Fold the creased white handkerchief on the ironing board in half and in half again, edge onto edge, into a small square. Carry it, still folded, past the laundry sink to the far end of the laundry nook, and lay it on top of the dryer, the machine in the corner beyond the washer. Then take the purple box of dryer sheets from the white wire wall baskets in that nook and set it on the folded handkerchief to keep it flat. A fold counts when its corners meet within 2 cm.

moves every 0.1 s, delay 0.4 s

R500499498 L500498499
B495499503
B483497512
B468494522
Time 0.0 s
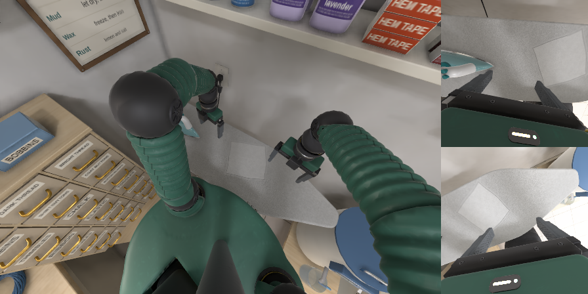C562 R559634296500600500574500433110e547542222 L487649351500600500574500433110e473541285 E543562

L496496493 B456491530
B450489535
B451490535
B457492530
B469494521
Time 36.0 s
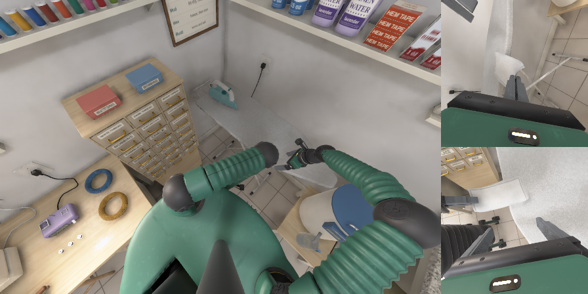C562 R585696331474593526571500570110e594585250 L540719332561552560463586464002e538618304 E543562

L508481508486500515500
L509483509486500515500
L509485509485500515500
L510485510485500515500
L510486511486500515500
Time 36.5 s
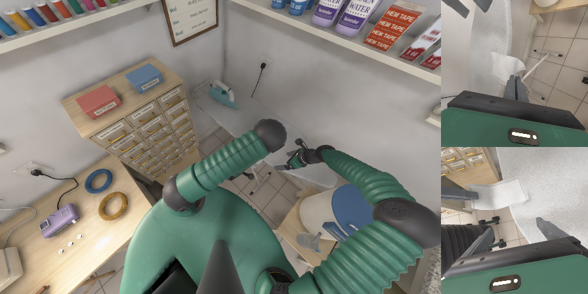C562 R585696331474593526571500570110e594586250 L543710335547575546447566447002e530583303 E543562

L511488512486500515500
L513491514487500514500
L515494515488500512500
L517499516489500511500
L517502516490500510500
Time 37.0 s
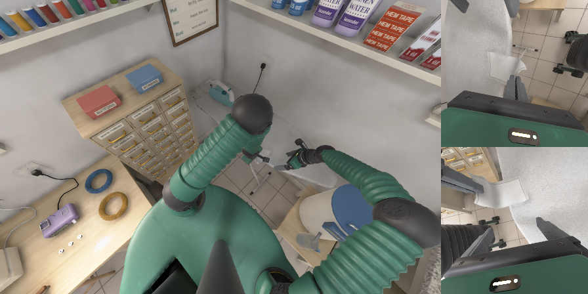C562 R585697331474593526571500570110e594586251 L549703340525594524433535434002e515565304 E543562

L515503514492500508500
L512502511494500507500
L509501507495500505500
L506500504497500503500
L502499502
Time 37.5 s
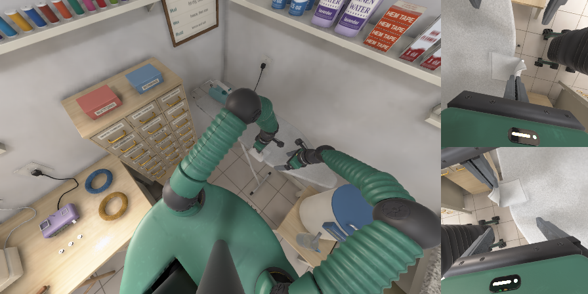C562 R585697330474593526571500570110e594586250 L557701349503600503429505430002e513574316 E543562

L500499500
L499499499500500500500
hold
hold
hold
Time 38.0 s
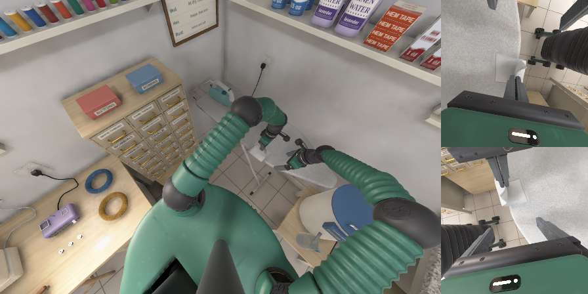C562 R585697330474593526571500570110e594585250 L562702353495600495429494430002e516583320 E543562

L501501502498499502500
L504505505497498503500
L507510508496498505500
L508513510495497505500
L508515511494497506500
L507515509494497505500
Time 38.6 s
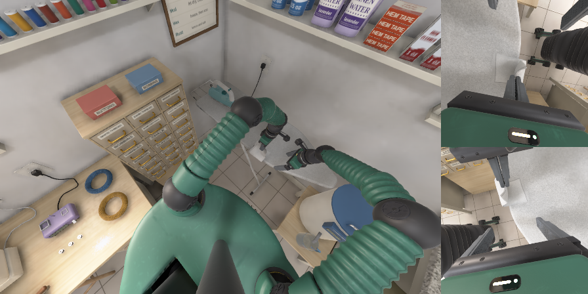C562 R585697330474593526571500570110e594586250 L562703353494600494429492430002e517585321 E543562

L504514505497497503500
L502512502
L501509500501499500500
L500506500
hold
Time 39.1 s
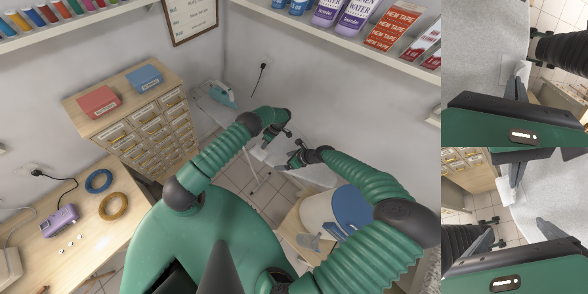C562 R585697330474593526571500570110e594585250 L566710359485598484434478428002e522607325 E543562

hold
hold
L499499498500499500538
hold
L499498499500500500500
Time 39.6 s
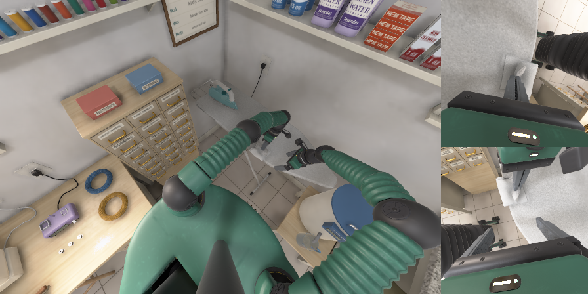C562 R585697330474593526571500570110e594585250 L567715360485597483436477427002e523615325 E543562

L499498499
hold
hold
L499497499
L500493500501500499500
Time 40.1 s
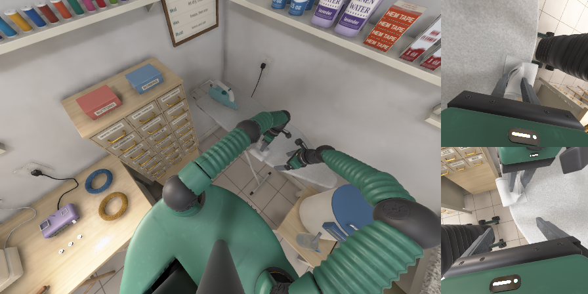C562 R585697330474593526571500570110e594585250 L567715360485597483436477426040e523615325 E543562

L500488500502500498500
L499483498503500497500
L496479496504501496500
L493478493506501494500
L490480490508501492500
L489481489508501492500
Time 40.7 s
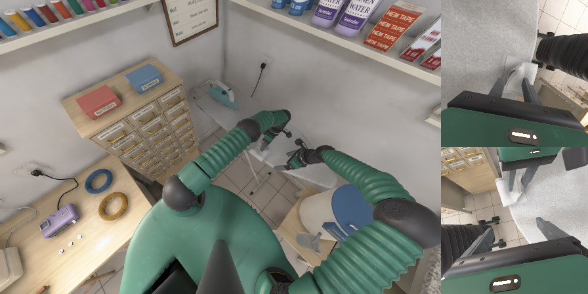C562 R585697330474593526571500570110e594585250 L567713360486598484436479426040e523612325 E543562

L489481489507502493500
L490484491506502495500
L492487493505501496500
L495491494503500497500
L496493495502500498500
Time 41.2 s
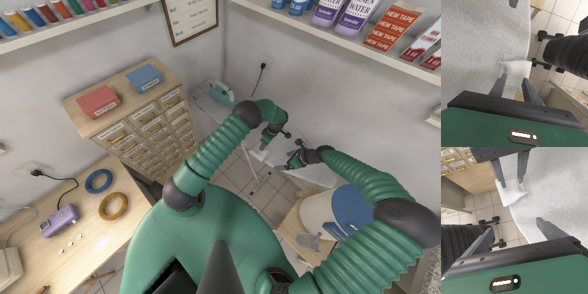C562 R585697330474593526571500570110e594586250 L564704357497600496433495426040e517587322 E543562

hold
hold
hold
L493503498501501499460
L487507496503501497500
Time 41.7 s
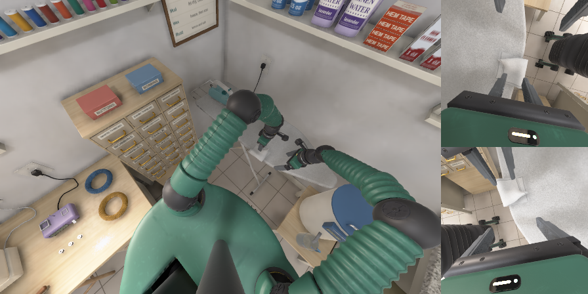C562 R585697330474593526571500570110e594586250 L561698354504600505432506427040e513575317 E543562

L480511494504501496500
L476514494505502495500
L474516494506502494500
L475518493506502494500
L480522495505501495500
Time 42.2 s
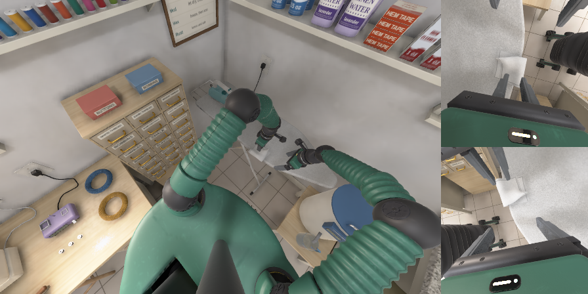C562 R585697330474593526571500570110e594586250 L559699353506600506432508428031e512573316 E543562

L486525496503501497500
L492523497502501498500
L497517498502500499500
L502509502
L506502505
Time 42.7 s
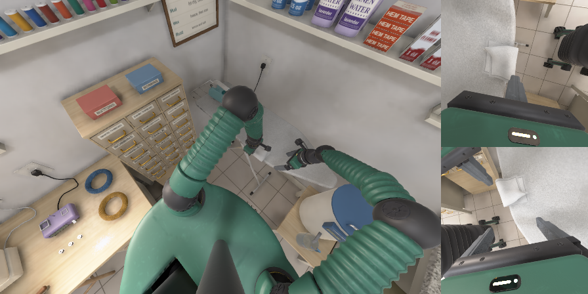C562 R586697331474593526571500570110e595586250 L547710350516597516431523431000e511572317 E543562

L507499506
L507499506
L507500506
L507500506500500499500
L507500506
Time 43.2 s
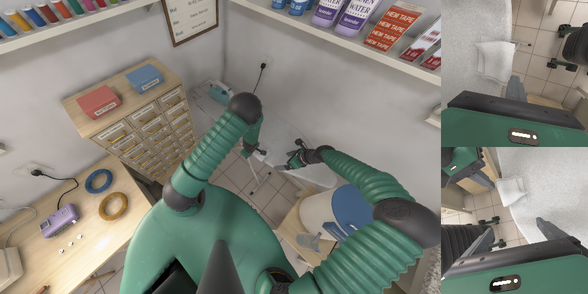C562 R585697330474593526571500570110e594586250 L546718351518597518431525432000e515578318 E543562

L506501506
L505501505
L505500504
hold
hold
